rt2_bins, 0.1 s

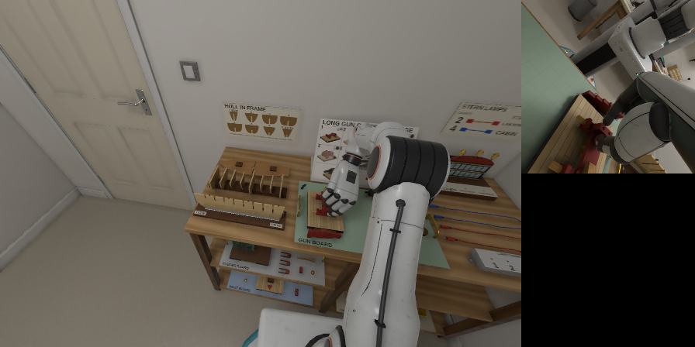R 553 -37 866, -1 33 -94, -100 4 2, 9, tips 21 46 176, 22 88 178, 9 64 90, -14 61 81, -31 59 73. Base. Camera 23 167 1538, 71 9 -70, 13 -99 0

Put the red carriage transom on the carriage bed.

0 125 129 137 124 128 129 224 128 128 128 128 128 128 128 128 129 128 127 129 128 128 130 128 128 128
